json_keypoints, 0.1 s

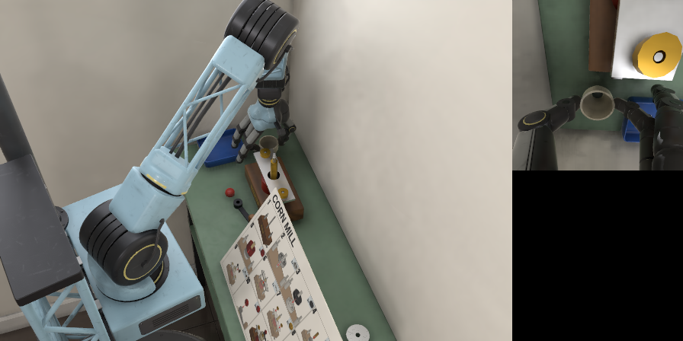R 598 351 52, 0 1 -100, -98 18 0, 52, tips 0 -39 176, 30 99 175, 0 36 178, -30 95 175. Camera -52 -772 1482, 30 56 -77, 88 -48 -1
{"arm": {"points": [597.5, 349.7, 171.7, 633.2, 344.1, 51.7, 562.6, 357.3, 51.6], "thumb": [0.0, -39.1, 175.7], "index": [30.3, 99.2, 174.9], "middle": [0.0, 36.1, 177.8], "ring": [-30.3, 95.2, 175.4]}}

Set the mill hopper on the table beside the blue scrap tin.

{"arm": {"points": [598.4, 349.8, 171.6, 626.9, 345.7, 51.6, 571.0, 356.1, 51.5], "thumb": [0.0, -28.1, 173.7], "index": [30.3, 99.7, 174.5], "middle": [0.0, 19.1, 173.8], "ring": [-30.3, 94.8, 175.6]}}
